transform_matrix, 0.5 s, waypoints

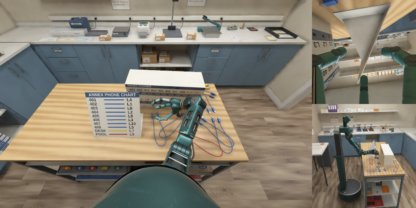R 550 -3 150, -4 95 -30, -79 15 60, 80, tips 0 -48 153, 42 24 152, -42 24 152. Base. Head 0 50. Camera 107 0 731, 64 0 -77, 0 -100 0
matrix: -0.617 -0.786 -0.040 0.550 -0.258 0.154 0.954 -0.003 -0.744 0.599 -0.297 0.150; gripper: 0.080; thumb: 0.000 -0.048 0.153; index: 0.042 0.024 0.152; middle: -0.042 0.024 0.152
base: 0.000 0.000 0.000
head: 0.000 0.872

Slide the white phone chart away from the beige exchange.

matrix: -0.472 -0.872 -0.132 0.535 -0.262 -0.004 0.965 0.055 -0.842 0.490 -0.227 0.161
